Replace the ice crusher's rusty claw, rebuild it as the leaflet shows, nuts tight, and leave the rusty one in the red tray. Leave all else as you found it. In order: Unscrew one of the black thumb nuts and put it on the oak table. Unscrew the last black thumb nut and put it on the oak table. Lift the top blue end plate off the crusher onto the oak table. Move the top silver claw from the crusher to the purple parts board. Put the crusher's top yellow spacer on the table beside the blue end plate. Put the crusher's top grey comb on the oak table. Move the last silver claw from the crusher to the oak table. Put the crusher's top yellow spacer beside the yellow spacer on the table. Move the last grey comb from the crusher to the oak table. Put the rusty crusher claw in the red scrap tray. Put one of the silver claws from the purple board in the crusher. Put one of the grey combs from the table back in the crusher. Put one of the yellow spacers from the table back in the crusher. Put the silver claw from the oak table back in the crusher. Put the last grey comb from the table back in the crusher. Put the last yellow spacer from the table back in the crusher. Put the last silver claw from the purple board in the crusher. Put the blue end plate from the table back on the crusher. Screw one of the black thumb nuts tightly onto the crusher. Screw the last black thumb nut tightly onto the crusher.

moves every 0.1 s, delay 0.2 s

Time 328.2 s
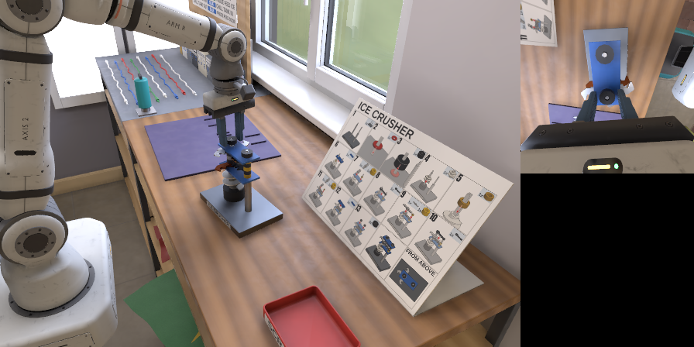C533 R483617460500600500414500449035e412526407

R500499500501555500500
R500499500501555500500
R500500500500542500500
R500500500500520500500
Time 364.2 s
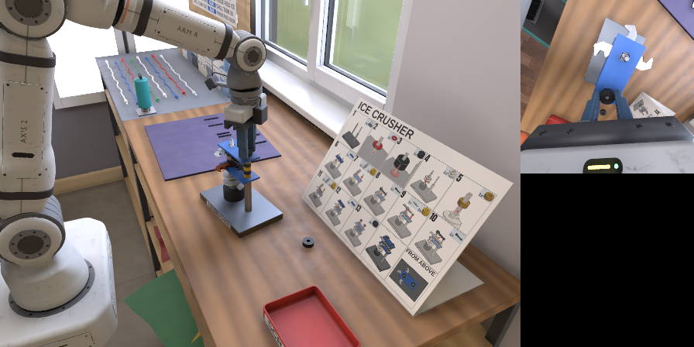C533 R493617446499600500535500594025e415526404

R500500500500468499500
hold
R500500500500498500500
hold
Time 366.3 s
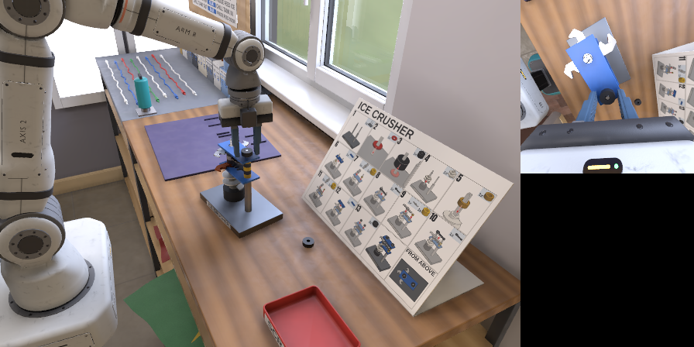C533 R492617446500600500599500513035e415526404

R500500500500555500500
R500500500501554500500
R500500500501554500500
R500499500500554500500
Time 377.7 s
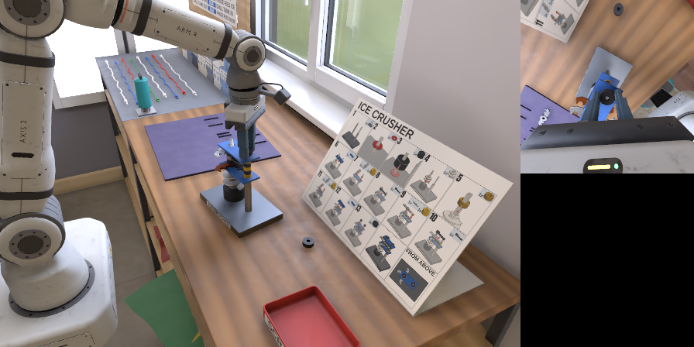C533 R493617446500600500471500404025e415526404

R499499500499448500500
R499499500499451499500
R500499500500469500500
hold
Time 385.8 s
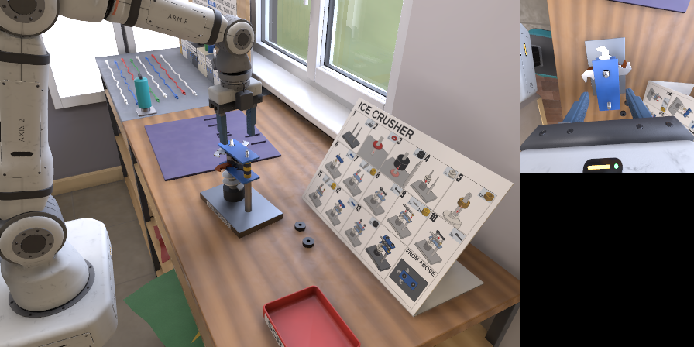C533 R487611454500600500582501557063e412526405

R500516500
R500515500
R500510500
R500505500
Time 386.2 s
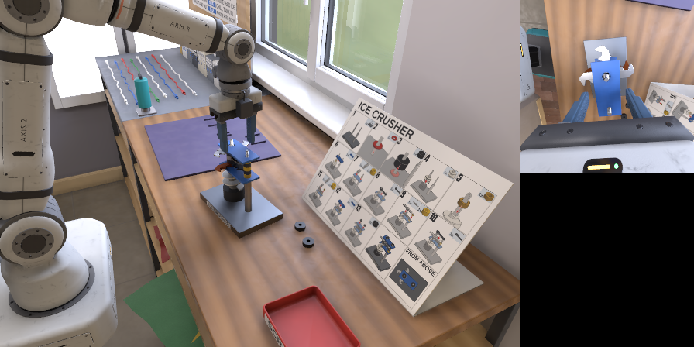C533 R487617454499600500582501557063e413526406

hold
hold
R500500500500500500460
R500500500500500500460
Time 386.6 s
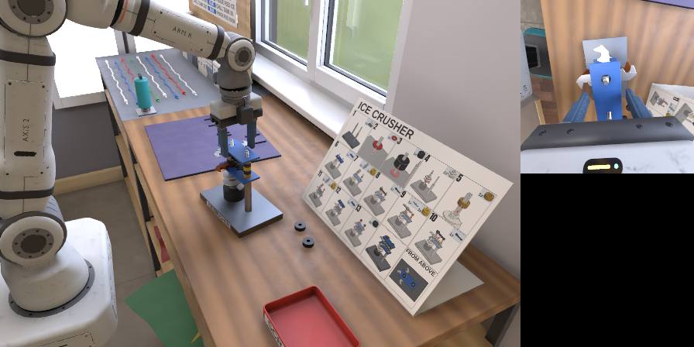C533 R487619454500600500582501557063e414526406

R500500500500500500460
R500500500500500500460
R499500500500500500490
R499500500500500500490
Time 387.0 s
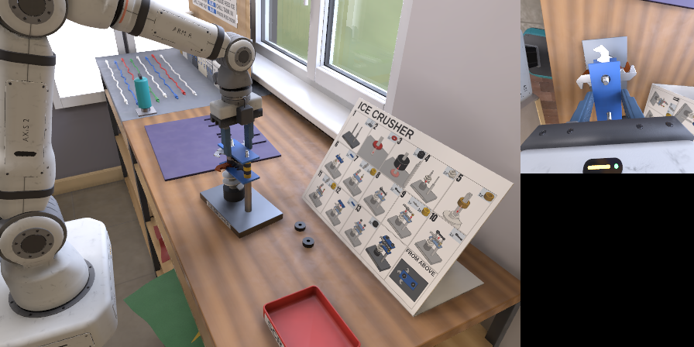C533 R487619454500600500582501557047e414526406

R500499500500500500490
R500496500
R500492500
R500486500
R500482500
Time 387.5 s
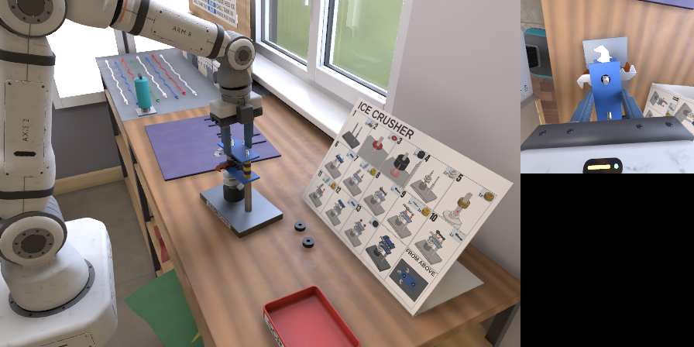C533 R487618454499600500582501557047e414526406

R500484500
R500488500
R500494500
hold
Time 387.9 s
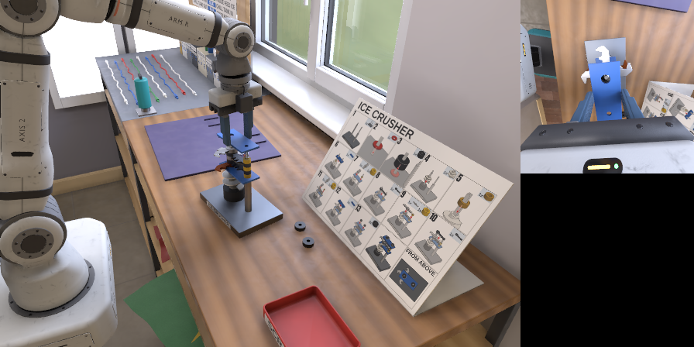C533 R487612454499600500582501557047e412526405

hold
hold
R499500494
R498500486
R497499474
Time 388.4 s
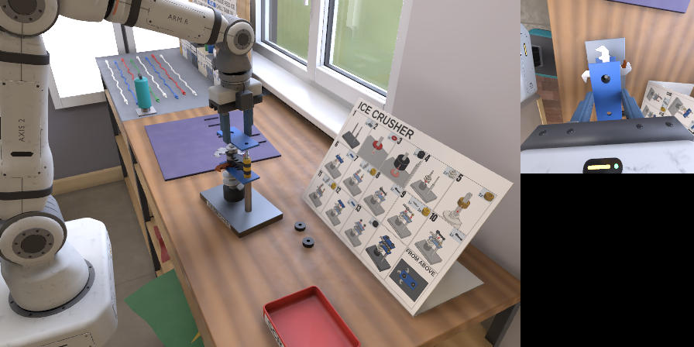C533 R487611453499600500582501557047e412526405

R495500463
R494501454
R494503450
R494509451
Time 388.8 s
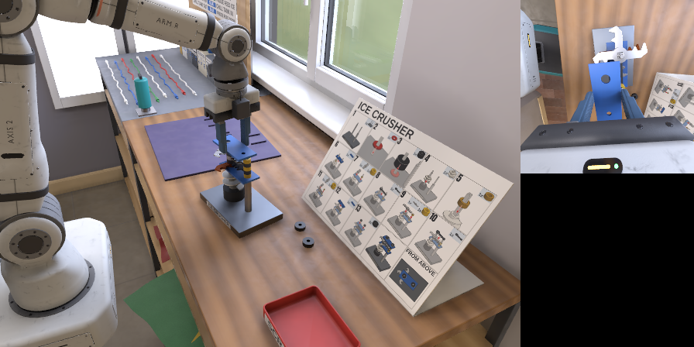C533 R485611441500600500582500557047e407524400

R494518453
R495528459
R497536466499500499500
R498544475
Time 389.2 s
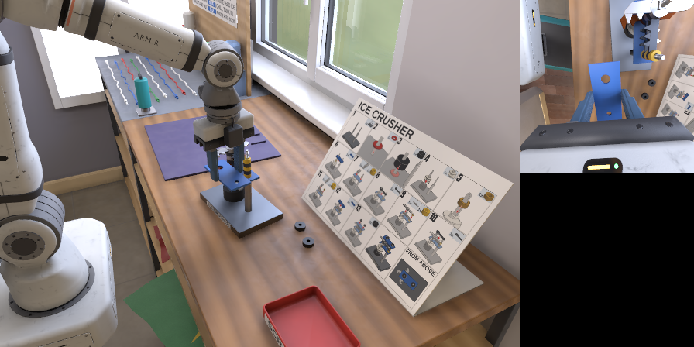C533 R483617420499600501582500557047e400523394

R498548481
R498549486
R499549488
R499547491
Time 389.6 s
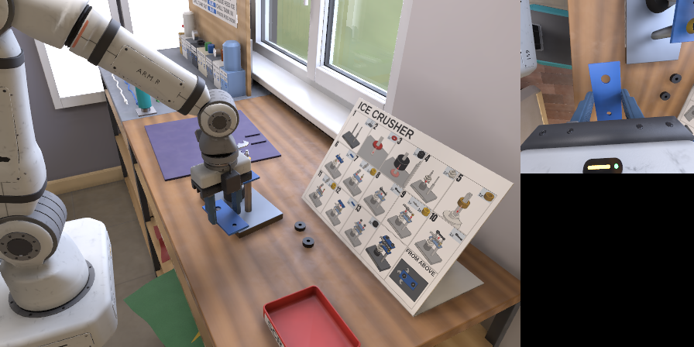C533 R481636409500600500582500557047e405524394

R499544493
R499534496
R500524498
R500515499
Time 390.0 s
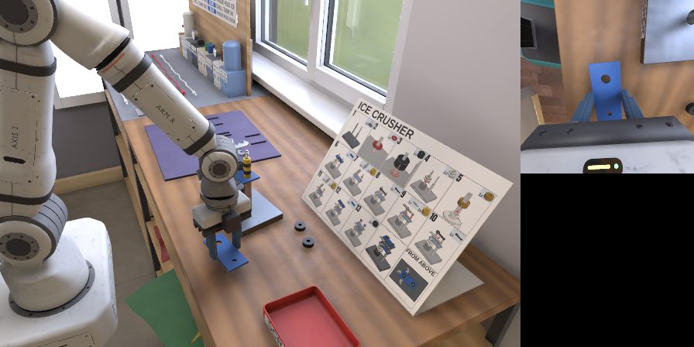C533 R481657406500600500582500557047e419526396

R500509500
hold
R500502500
hold
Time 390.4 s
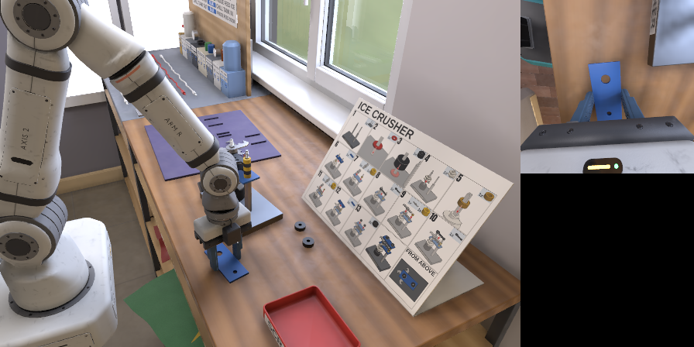C533 R481662405500600500582500557047e425529397

hold
R500501500
R500499500500500500514
R500499500500500500513
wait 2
R500498500
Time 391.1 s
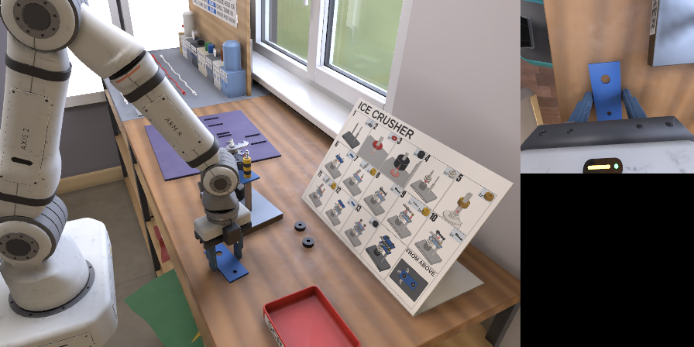C533 R481662405500600500582500557056e425529397

R500493501
R500486501500501500483
R500477504500507500500
R500470507500513500500
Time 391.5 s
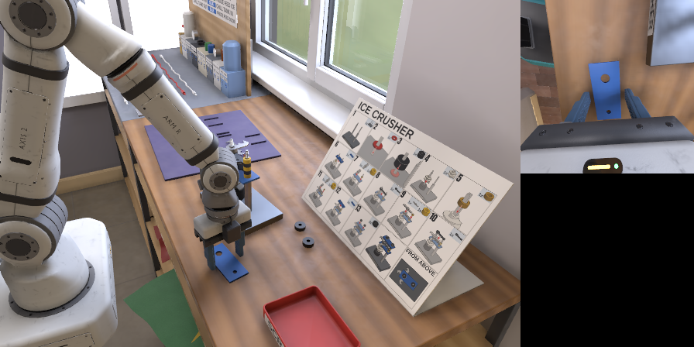C533 R481660405500600500582500557055e424528396

R500468510500516500500
R500469512500517500500
R500469513500518500500
R500468513501519500500
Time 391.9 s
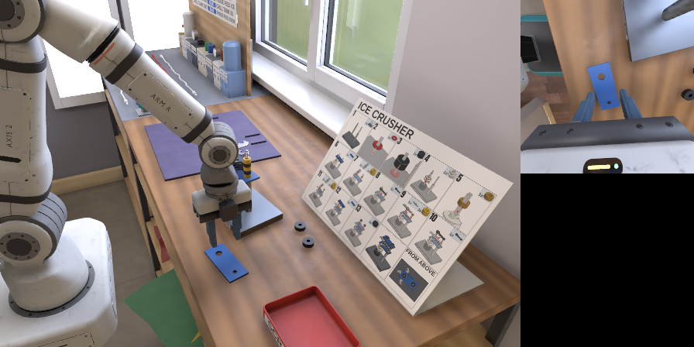C533 R481647409500600500592500540043e414525396

R500469512501519500500
R500470512500519501500
R501469513500518501500
R501470515501518500500
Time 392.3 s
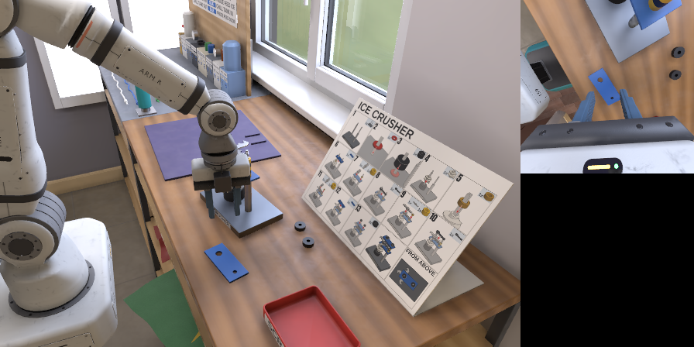C533 R481634414501600500599499512043e406524395

R500471517501519500500
R500473519500519500500
R501476522500518500500
R501478525501518501500
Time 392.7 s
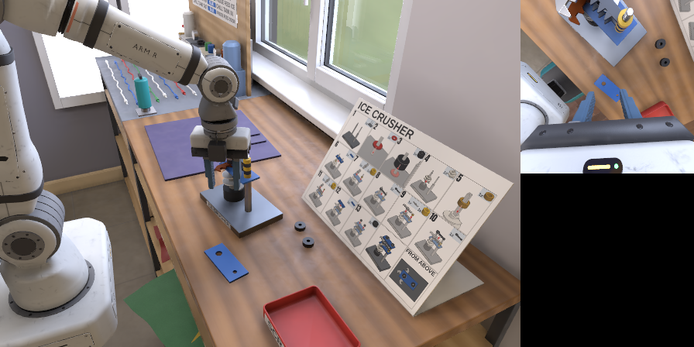C533 R481620421500600500599500484043e400523394

R501482528501518501500
R501486530500518500500
R501489532500519500500
R501492533501519500500
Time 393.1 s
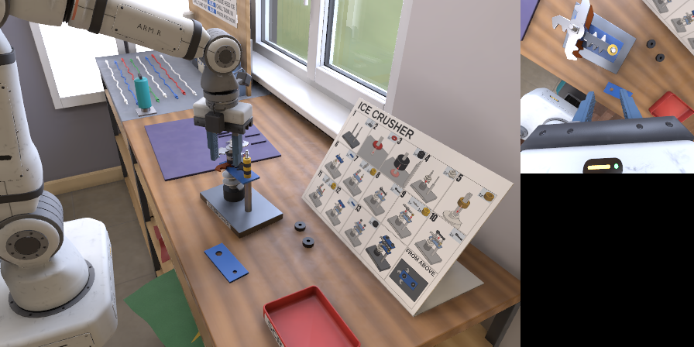C533 R482612433500600500591500458043e401523395

R501496533501519500500
R501499533501518500500
R501500533501518500500
R502501532501518500500
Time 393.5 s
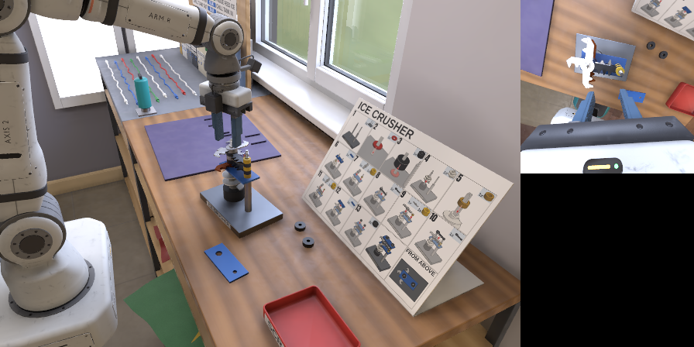C533 R482609447500600500575500434043e405524399

R501504524500513501500
R500507514500507501500
R500505506501503500500
hold
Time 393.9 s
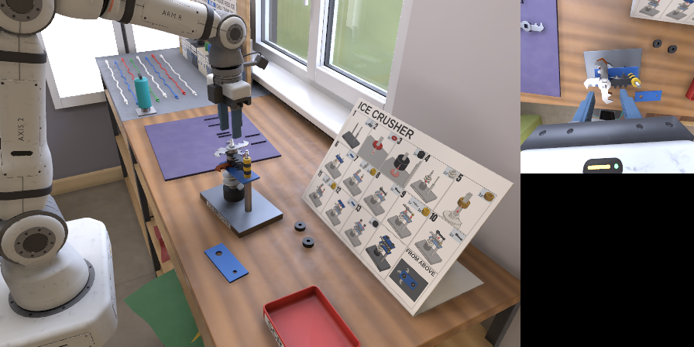C533 R483610459500600499558500419043e410525405

R500500500
hold
R500501500
R500505500
R499511500
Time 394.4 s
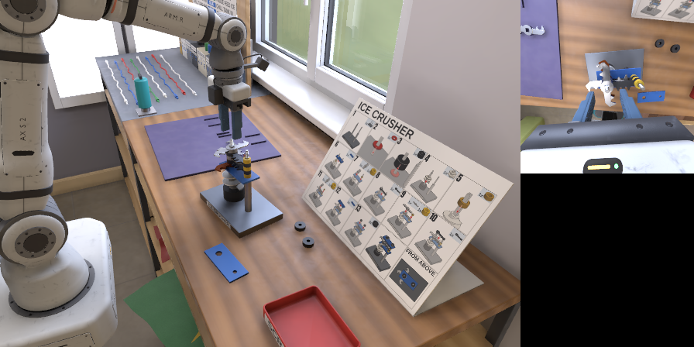C533 R483611460500600500557500418043e411526406

R500517500
R500521500
R500519500
R500513500
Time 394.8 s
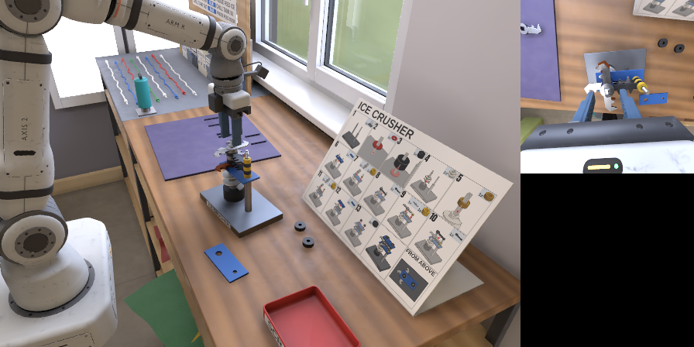C533 R483617460500600500557500418043e412526407

hold
R500501500
R499500500500500500460
R499500500500500500460
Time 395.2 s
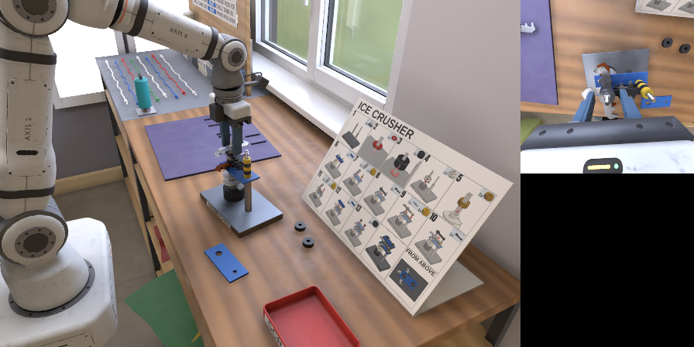C533 R483622460500600500557500418043e413526408

R500500500500500500460
R500499500500500500461
hold
hold
R500499500
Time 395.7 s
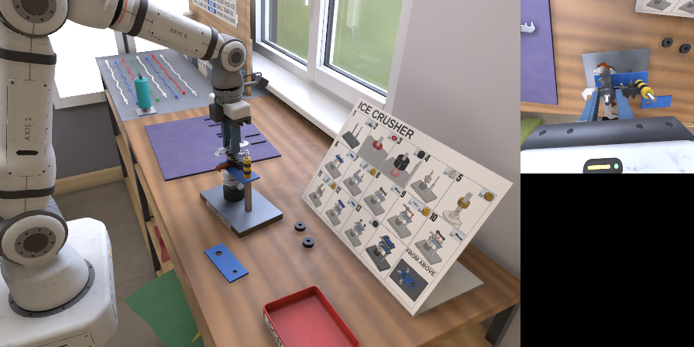C533 R482622460500600500557500418027e413526408

R500495500
R500489500
R500482500
R500478500
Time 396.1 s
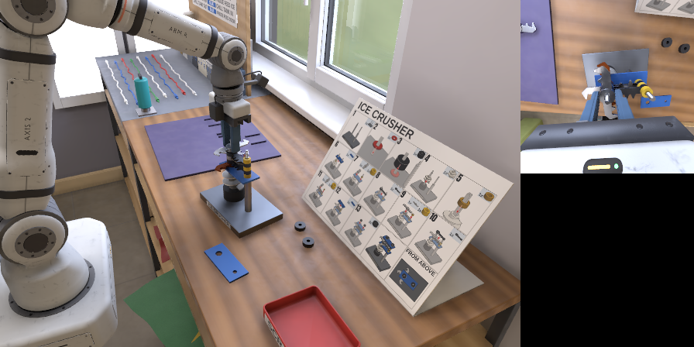C533 R483620460500600500557500418027e413526408

R500480500
R500484500
hold
R500497500
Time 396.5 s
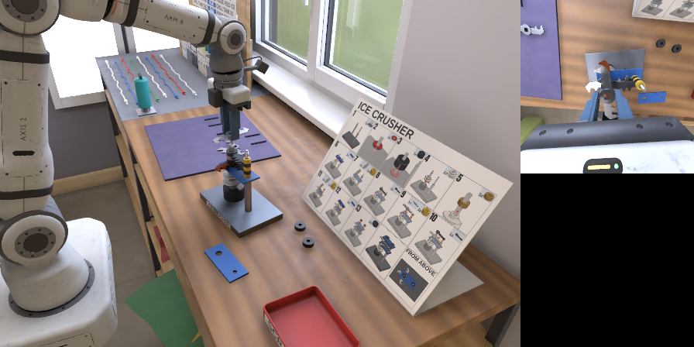C533 R483612460500600500557500418027e411526406

hold
hold
R495500505
R490500513
R483501524
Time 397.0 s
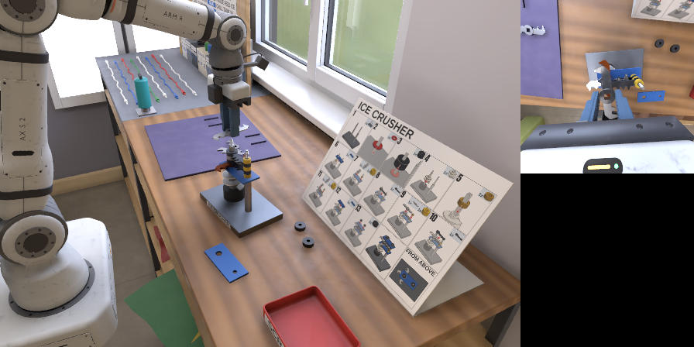C533 R483610460500600500557500418027e411525406

R476504533
R472511539
R470517540
R472525539
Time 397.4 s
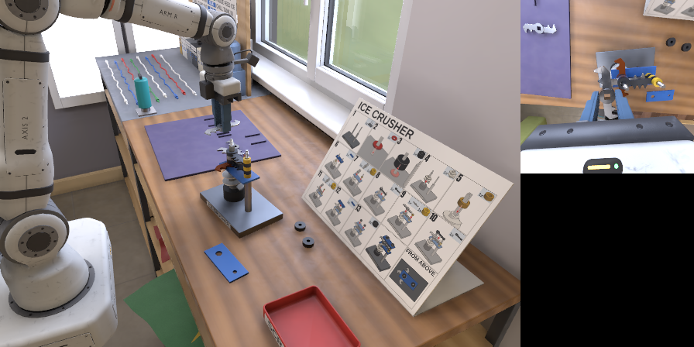C533 R476611470500600500557500418027e410526408

R474532536
R477538531
R480542528
R482545526
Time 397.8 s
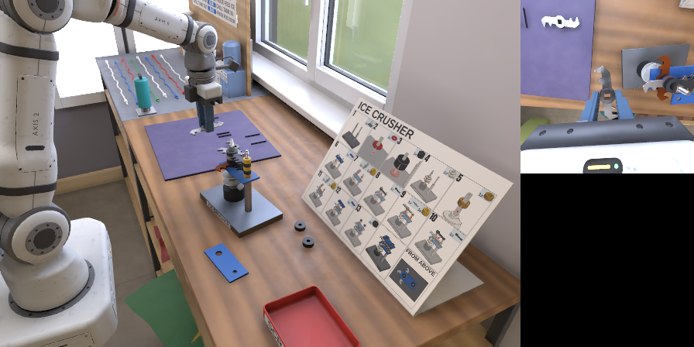C533 R463622486500600499557499418027e411528417

R483546524
R484545521
R487544518
R492537512
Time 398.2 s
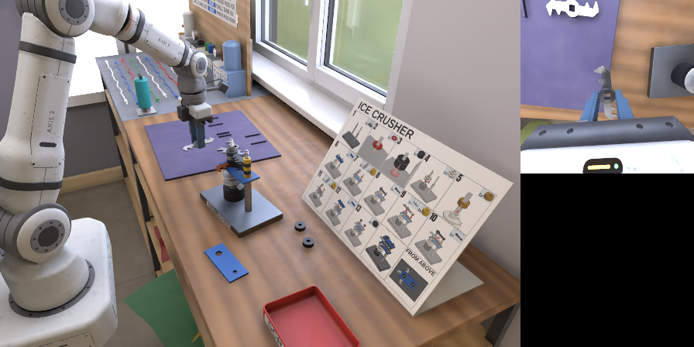C533 R455641498500600499557499418027e414533430

R496527505
R499517501
R500510500
hold
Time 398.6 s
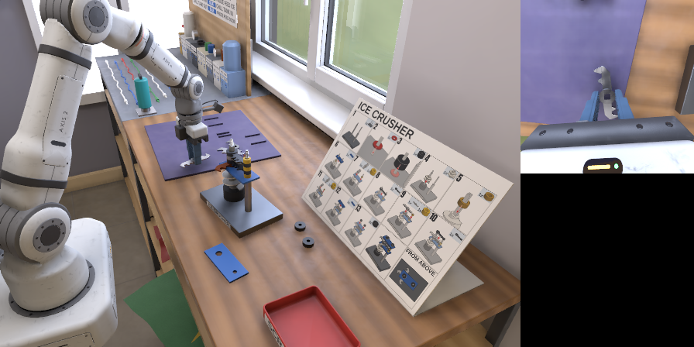C533 R451657503500600500557500418027e417539440

hold
R500500500500500500514
hold
hold
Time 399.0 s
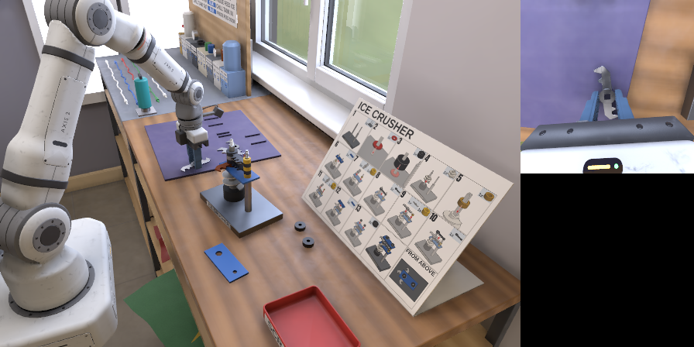C533 R451660503500600500557500418027e418540441

hold
R500499499
R500493499
R501484498500499500492
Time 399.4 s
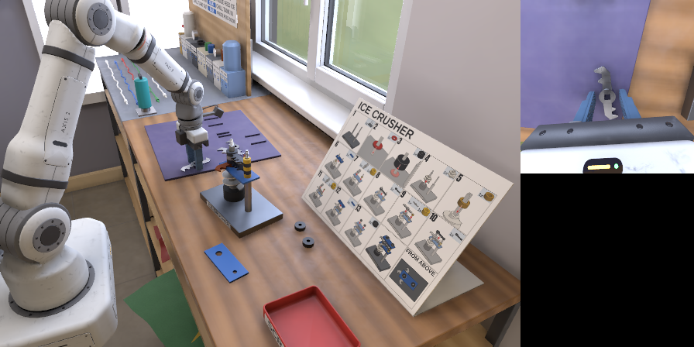C533 R451660503500600500557500418041e418540441

R505472493500495500500
R509462488500491500500
R512455483500489500500
R514452480500488500500
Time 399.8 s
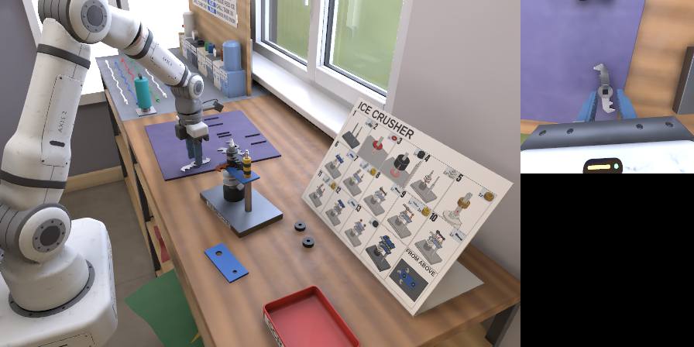C533 R452653502500600500560500420033e416537437

R515451478500488500500
R516452477499488500500
R518455475499487500500
R521459472499487500500
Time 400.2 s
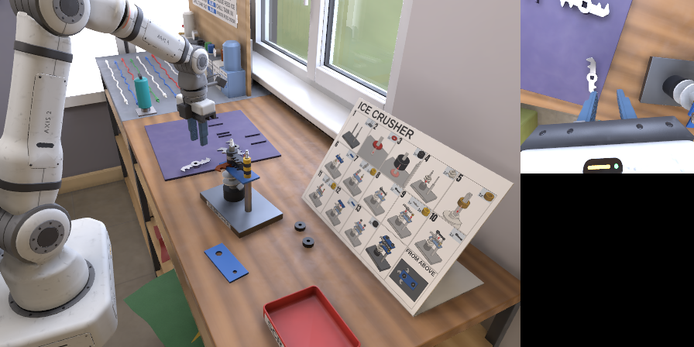C533 R458633494500600501573501432033e413530424

R524465466499488500500
R527471463500488499500
R529481459500488499500
R531488457499487500500
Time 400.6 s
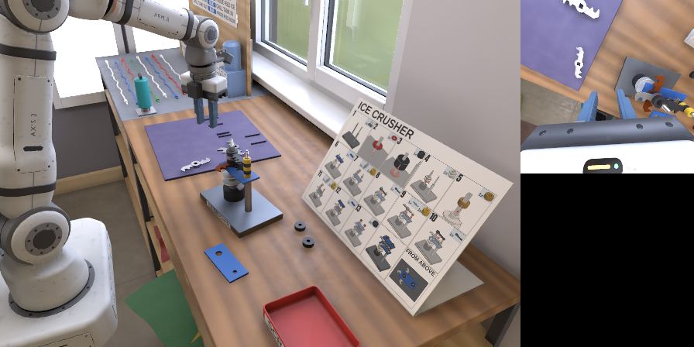C533 R467615481499600500585501447033e410527413

R532495456499487500500
R533499456499488499500
R531501458499488499500
R527502463499488500500
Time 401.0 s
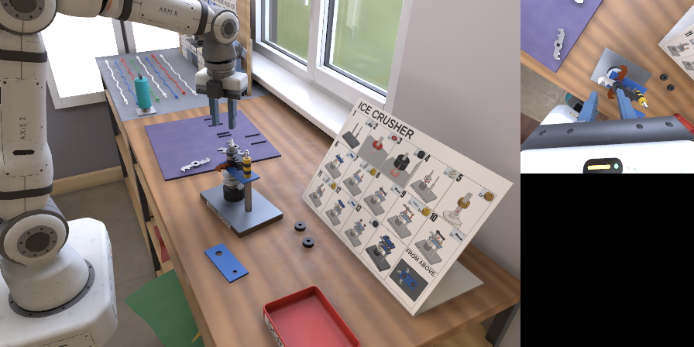C533 R480609463499600501593501464033e410525406

R519505474499491500500
R510508486499495499500
R504506495500498499500
hold
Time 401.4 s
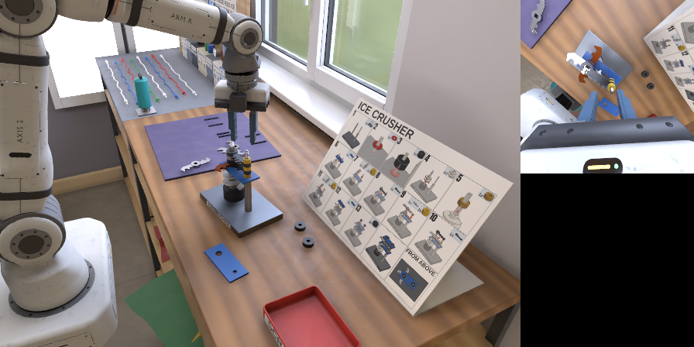C533 R491609447499600500598501480033e413526403

hold
hold
R500505500
R500512500
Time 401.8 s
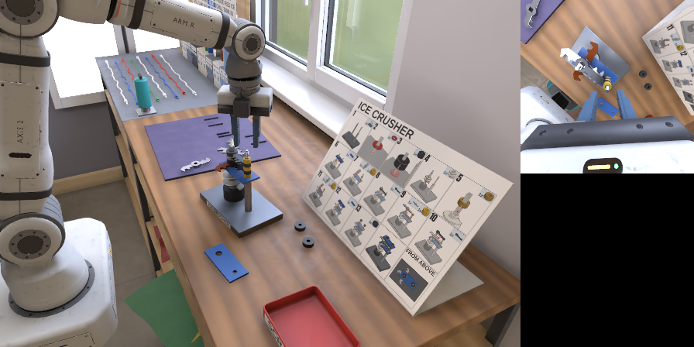C533 R492611446500600500598500482033e413526403

R500518500
R500521500
R500518500
R501512500
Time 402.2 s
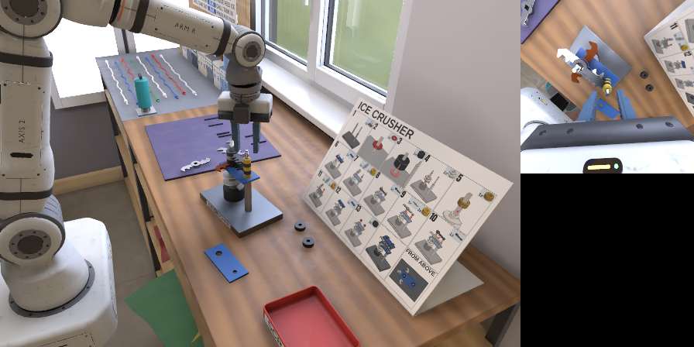C533 R492616446500600500598500482033e414526404

R500506500
hold
hold
R500499500500500500467
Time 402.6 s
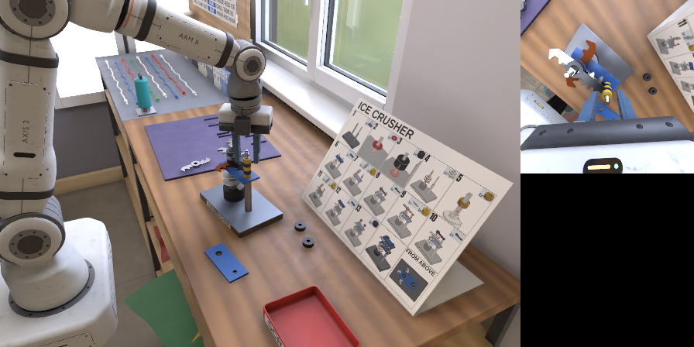C533 R492622446500600500598500482033e416527405

hold
hold
hold
hold
hold
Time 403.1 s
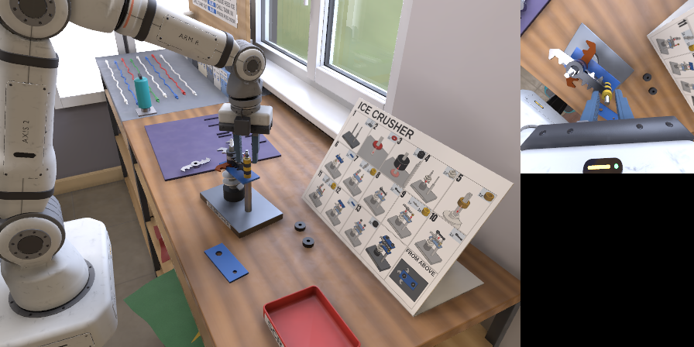C533 R492621446500600500598500482022e416527405

hold
R500495500
R500490500
R499482500
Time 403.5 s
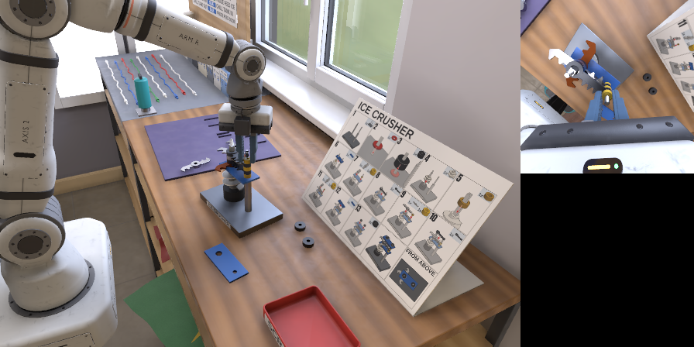C533 R492621446500600500598500482017e416527405

R499478500
R500480500
R500486500
R500492500
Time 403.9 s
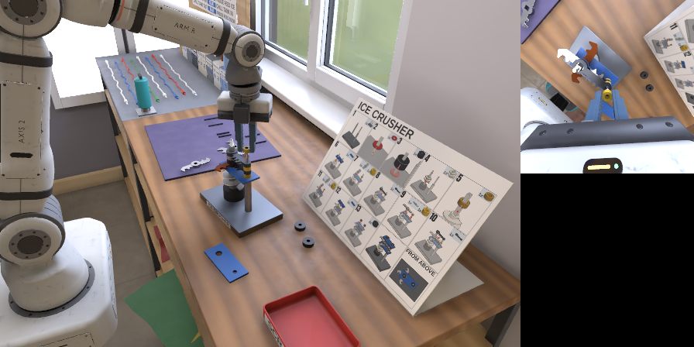C533 R492613446500600500598500482017e414526403

hold
hold
hold
R500500492500492500500
R500501483499485500500
